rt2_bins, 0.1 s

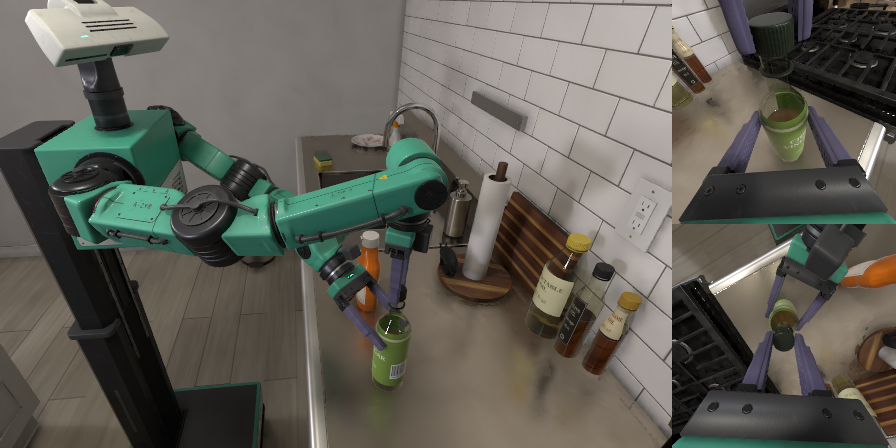R 571 -299 1132, 0 0 -100, 50 87 0, 29. L 570 -297 1026, 59 -66 -47, -75 -66 -1, 64. Camera 411 -771 1563, 9 85 -52, 99 -11 1

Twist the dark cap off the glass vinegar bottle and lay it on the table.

0 127 122 135 128 128 128 255 128 128 128 128 128 128 0
